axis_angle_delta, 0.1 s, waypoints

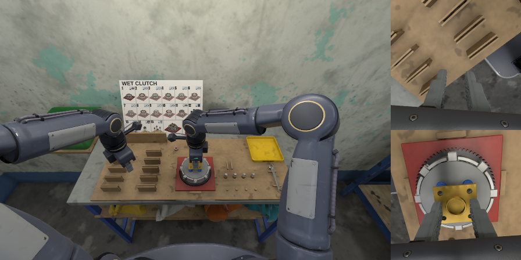R 466 -8 108, 0 0 -100, 100 0 0, 36. L 413 246 164, 0 0 -100, -71 -70 0, 24. Base. Camera 54 0 722, 70 -1 -72, -1 -100 0

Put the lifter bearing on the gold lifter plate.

right position: 0.0 0.0 2.0; rotation: -0.64 -0.16 -0.75 0.6
left position: 0.0 -0.1 0.0; rotation: 0.11 -0.52 0.85 0.4
base: 0.0 0.0 0.0
